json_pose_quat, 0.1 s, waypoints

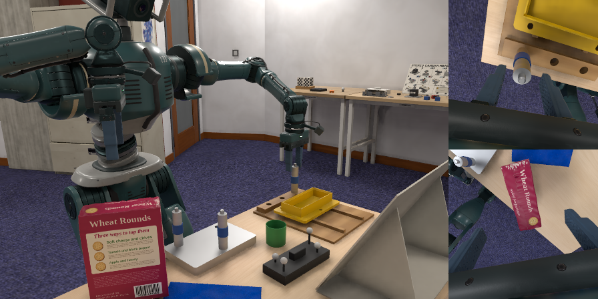R 350 -251 1072, 0 0 -100, 80 -60 0, 110. L 331 428 856, 0 0 -100, 0 -100 0, 48. Base. Camera 992 -625 1249, -66 70 -26, 73 68 -3
{"right": {"position": [0.350, -0.251, 1.072], "rotation": [0.001, -0.895, -0.446, 0.000], "gripper": 0.110}, "left": {"position": [0.331, 0.428, 0.856], "rotation": [0.001, 1.000, -0.001, -0.001], "gripper": 0.048}, "base": [0.000, 0.000, 0.000]}

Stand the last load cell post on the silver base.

{"right": {"rotation": [0.000, -0.892, -0.452, 0.000]}, "left": {"position": [0.331, 0.429, 0.815], "rotation": [0.000, 1.000, 0.000, 0.000]}}
